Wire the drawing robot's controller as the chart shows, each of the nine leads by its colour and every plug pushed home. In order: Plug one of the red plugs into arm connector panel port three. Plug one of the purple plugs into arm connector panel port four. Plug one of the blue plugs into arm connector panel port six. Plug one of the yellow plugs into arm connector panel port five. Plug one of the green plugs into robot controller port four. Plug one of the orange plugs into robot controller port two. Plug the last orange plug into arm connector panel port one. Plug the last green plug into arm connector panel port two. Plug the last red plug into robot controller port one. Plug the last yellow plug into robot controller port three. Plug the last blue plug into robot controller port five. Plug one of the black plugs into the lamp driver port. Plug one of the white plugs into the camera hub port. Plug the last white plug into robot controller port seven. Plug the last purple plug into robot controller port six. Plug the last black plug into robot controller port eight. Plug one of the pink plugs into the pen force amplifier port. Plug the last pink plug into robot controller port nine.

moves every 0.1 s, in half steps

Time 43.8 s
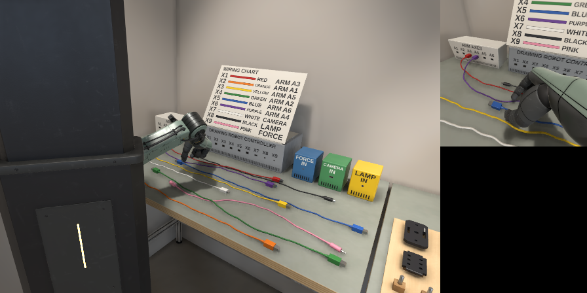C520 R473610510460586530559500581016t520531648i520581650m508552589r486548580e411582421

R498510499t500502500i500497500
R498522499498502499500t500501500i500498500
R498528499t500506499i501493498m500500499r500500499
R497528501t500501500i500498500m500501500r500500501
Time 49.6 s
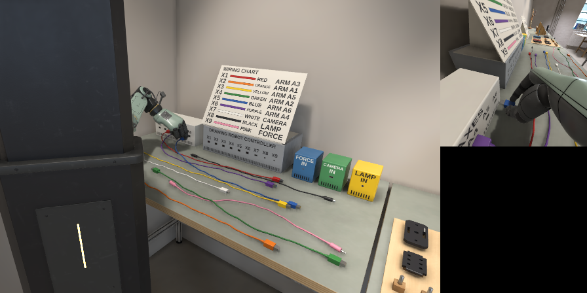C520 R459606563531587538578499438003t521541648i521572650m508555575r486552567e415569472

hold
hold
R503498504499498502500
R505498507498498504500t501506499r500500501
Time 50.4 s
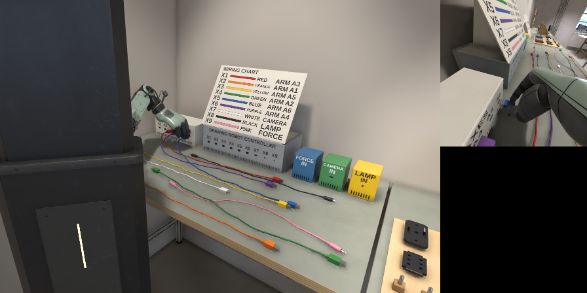C520 R461606565528589536579500439004t521540649i521572650m508554575r486552568e416568475

R504500504
R504500506
R504500506
R502500505502502501500
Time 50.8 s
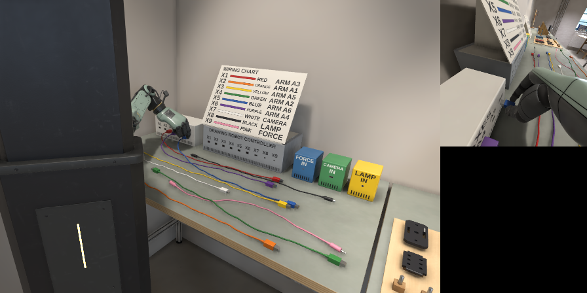C520 R462606567528589536579500439003t521540649i521572650m508553576r486552568e416567476

hold
hold
Rt501508497i501491497
Rt502510497i502490497
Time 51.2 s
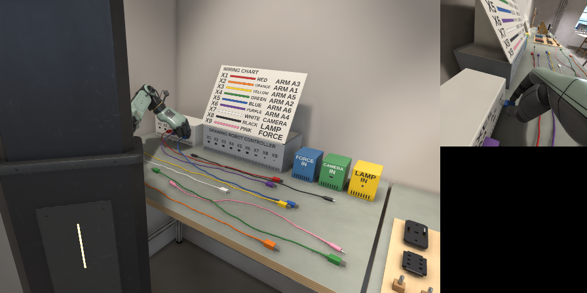C520 R462606567528589537579500438003t520541649i521572650m508553576r486552568e416567476

Rt502514496i502486495
Rt502515496i502484495
R501500503500502500500t502519494i503481493
Rt502516495i503484494
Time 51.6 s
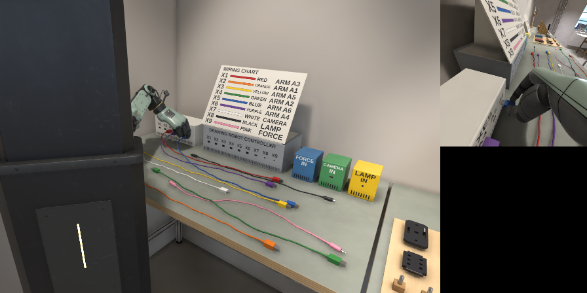C520 R462606567528589536578500438002t520541648i521572650m508553576r486552568e416567477

R503500504500502500500t503519494i504480493
R504502506500504500500t503522492i504477491
R504502511500506500500t504525490i504475489
R505502513500508500500t505527489i505472488
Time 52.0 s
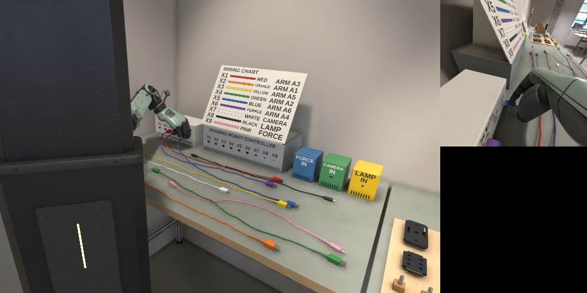C520 R462606568530589536577500436001t519542648i521572650m508553576r486552568e417565479

R506502514500510500500t506528489i506470487
R506502514500510500500
R505502516500508500500
R506502519500506500500
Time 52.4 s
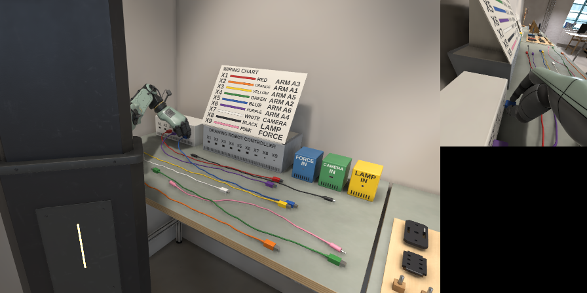C520 R462606569532589533571500430001t518543648i521572650m508553576r486552568e417562484

R507504521500506500500
R506504523502506501500t505528488i506471487
R504504520502504501500
hold
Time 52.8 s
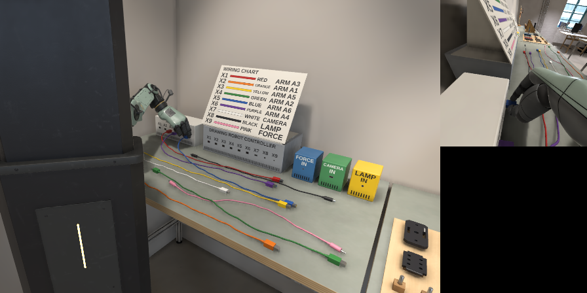C520 R463606570534589531568500426000t516545647i521574650m508554576r486552568e417559487

hold
hold
R499502506t504513496i503483495
R496500498500500500500t500499500i500499500
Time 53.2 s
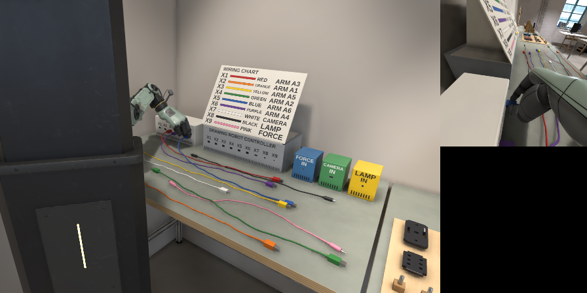C520 R463606570534589531568500426000t516545647i521575650m508554576r486552568e417559487

Ri500501500
R497502501
Rt500500499
Rt500499500i500500499
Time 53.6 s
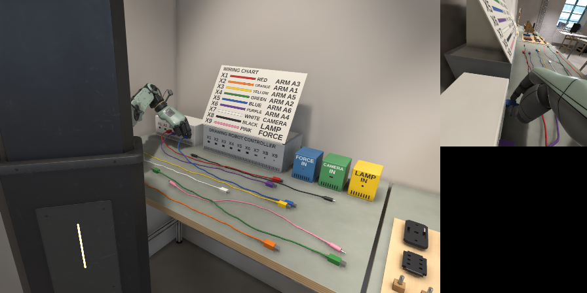C520 R463606570534589531567499426002t516544647i521578651m508554576r486552568e417559487

Rt500496500i499502499
R498498499t500498500
R496488494500496500500t501492501i499504500m500500502r500498503
R494476490502492501500t502492501m500497505r501497507
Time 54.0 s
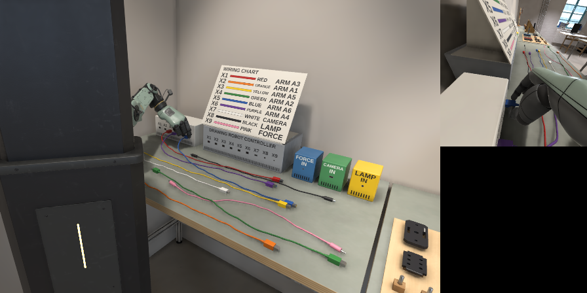C520 R462605570534589531569499427008t516540647i520580650m508553577r486551568e416560486

R491464482502482501500t503492502m500499508r501497508
R488456474500474500500i500499500m500500505r500499507
R484458470500466500500m500500503r500500505
R480464468503460499500t501499500m500500503r500500503
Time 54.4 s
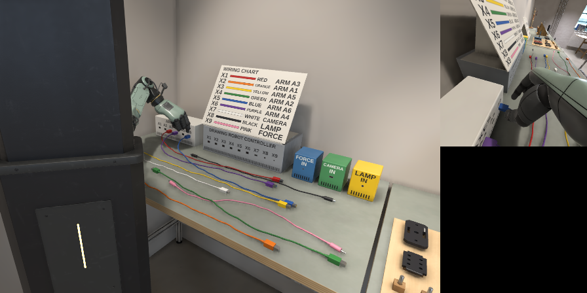C520 R459596565526589537581501442016t519532649i520582650m508552584r486549578e416568475

R475472465503456499500
R468482462501450498500m500500503
R461494461501446498500m500500503
R457506461502446501500
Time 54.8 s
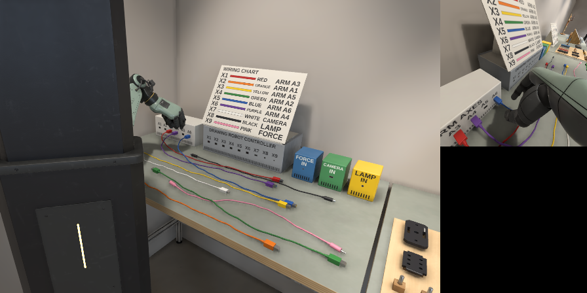C520 R451592557511588545597501476016t519532649i520581650m508551587r487549579e415576456

R455514460502446501500m499501502
R454518462503446499500
R451518463504446502500
R451518463504446502500
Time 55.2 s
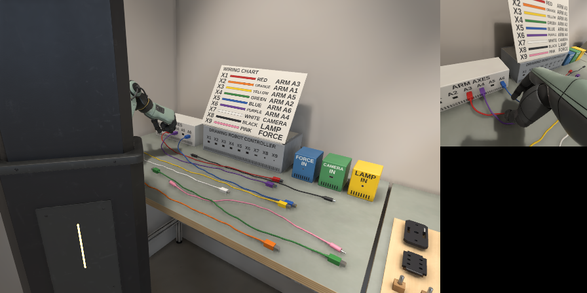C520 R440595549491588547599501517016t519532648i520581650m508552589r487549579e415581434

R453518464502446501500
R452518465502446501500
R456522467504448502500
R459526471504448502500
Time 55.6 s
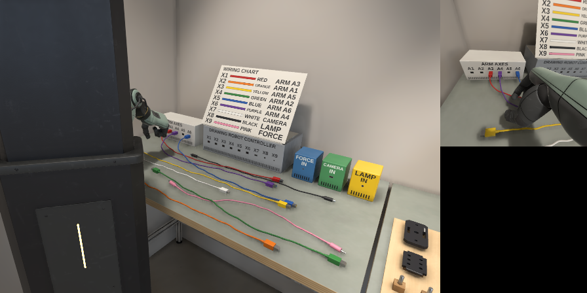C520 R429599541473587541584500555016t519532649i520581650m508552589r487549579e415582418

R469532478502450501500
R480536486501456503500
R488538492501468503500
R496534498502478501500
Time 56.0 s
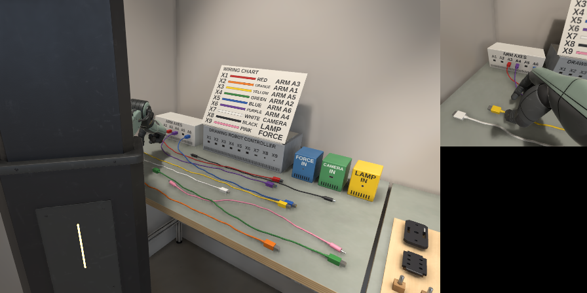C520 R423606537461587530561500579016t519532649i520581650m508552589r487549579e413581412

R500524500502486501500
hold
hold
hold
hold
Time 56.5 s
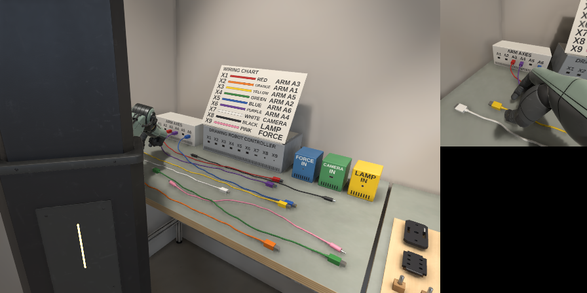C520 R423609537459586529556500583016t519532649i520581650m508552589r487549579e412581412

hold
hold
R488504507t500501500i500498500
R477508515498502499500t500503499i500496499
R466512523498504499500t500501500i500499500
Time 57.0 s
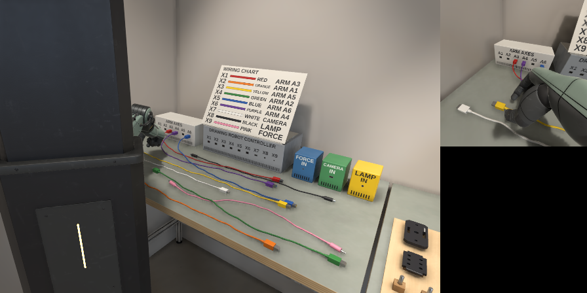C520 R419611539459587528557500582013t519533648i520579650m508552589r487549579e413581413

R463516526t500502500i500497500
R473522518500502500500t501506499i501494499m500500498r500500498
R488524507t500499500i499500500m500500501r500500501
R495520502t500498500i500502500m500500501r500500501
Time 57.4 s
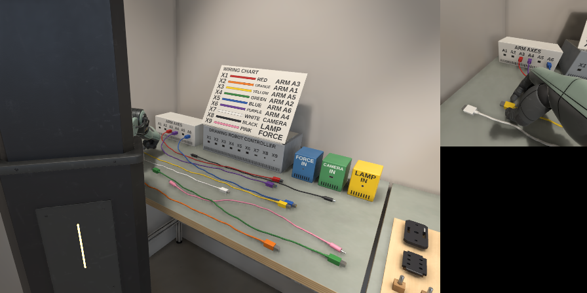C520 R415615543460587529558500581010t520535648i521577650m508552589r487548579e414581415

R498516499t500497501
R500508500i500501500
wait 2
Rt500503500i500498500
Rt499505500i500496500
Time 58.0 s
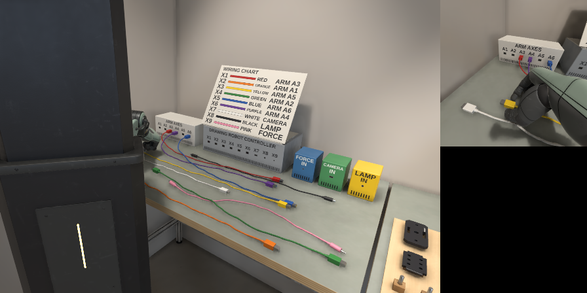C520 R414617542459587529558500581012t520534649i521578650m508552590r487549580e414581414

hold
Rt499505500i500496500
Rt499505500i500496500
Rt499505500
